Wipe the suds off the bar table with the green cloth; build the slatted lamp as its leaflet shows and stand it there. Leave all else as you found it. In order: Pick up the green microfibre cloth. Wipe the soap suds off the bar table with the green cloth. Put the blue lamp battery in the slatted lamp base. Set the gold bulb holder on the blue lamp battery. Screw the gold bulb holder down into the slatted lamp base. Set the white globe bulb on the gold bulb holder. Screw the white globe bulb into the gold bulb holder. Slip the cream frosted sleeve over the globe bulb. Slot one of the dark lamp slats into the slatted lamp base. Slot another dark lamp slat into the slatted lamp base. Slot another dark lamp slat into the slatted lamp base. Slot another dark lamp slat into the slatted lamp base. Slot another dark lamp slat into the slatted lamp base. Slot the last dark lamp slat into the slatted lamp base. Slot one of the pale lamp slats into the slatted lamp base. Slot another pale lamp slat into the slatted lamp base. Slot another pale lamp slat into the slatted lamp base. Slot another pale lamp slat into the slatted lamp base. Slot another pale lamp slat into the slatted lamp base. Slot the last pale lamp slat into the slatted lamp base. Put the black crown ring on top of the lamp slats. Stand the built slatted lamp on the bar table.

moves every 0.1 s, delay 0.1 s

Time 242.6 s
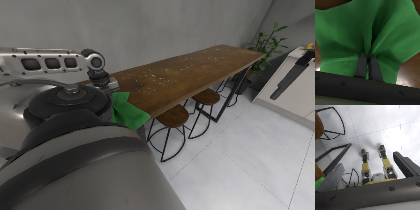C542 R573535284500600500558500419110e596510222 L444586343500600501582500558007e398517289 E555542

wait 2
L501503502
L505503508
L511503515
L517503522
L521503526
L522503528
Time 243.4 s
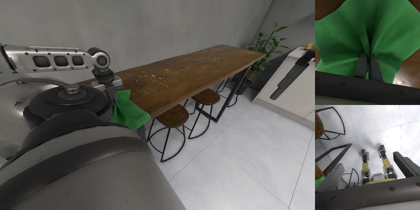C542 R573535284500600500558500419110e596510222 L449586348500600500582500558007e400517297 E555542

L522503528
L522503528
L523503528
L523503528499500500500
L523504528
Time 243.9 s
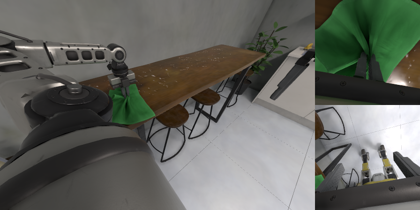C542 R573535284500600500558500419110e596510222 L460586363500600500582500558007e407520314 E555542

L525504525
L527503523
L529504522
L529504521
L530504520
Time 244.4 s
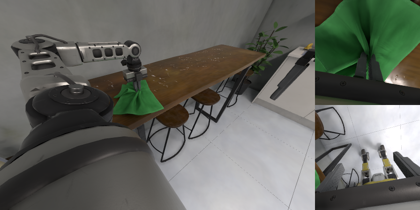C542 R573535284500600500558500419110e596510222 L473586376500600499582501558007e419525329 E555542

L530504520
L529504520
L530504521
L530504521
L530504520
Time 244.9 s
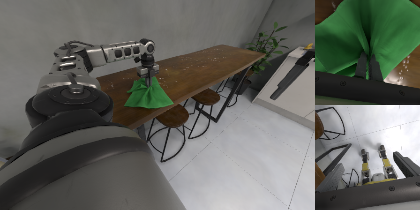C542 R573535284500600500558500419110e596510223 L488586386500600499582501558007e433532340 E555542

L530504520
L528504521
L525504524
L520504527
L514504531
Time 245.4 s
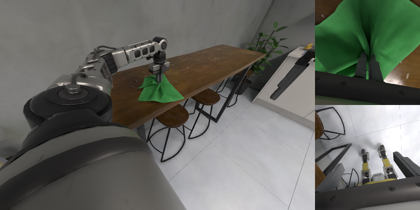C542 R573535284500600500558500419110e596510223 L503586397500600499582501558007e452537348 E555542

L504505531
L488505527501500500500
L475505522
L468505517
L466505512
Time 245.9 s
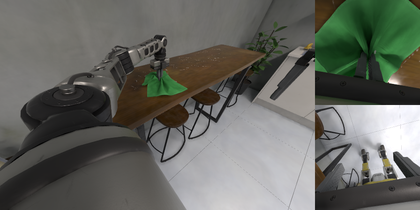C542 R573535284500600500558500419110e596510223 L500586412501600499582500558007e464537350 E555542

L465505506
L464505500
L463505496
L464505492
L466505487
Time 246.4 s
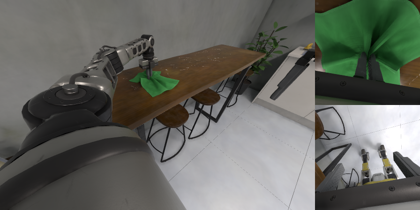C542 R573535284500600500558500419110e596510223 L482586413501600500582499558007e449536347 E555542

L467504484
L468504482
L469504481
L469504481
L469504482
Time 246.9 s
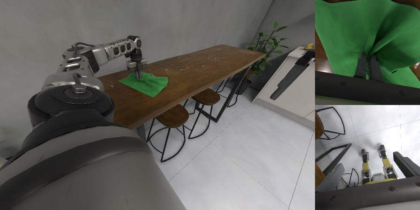C542 R573535284500600500558500419110e596510222 L466586404500600500582499558007e430531339 E555542

L469504482
L469504481
L469504481
L469504481
L469504481
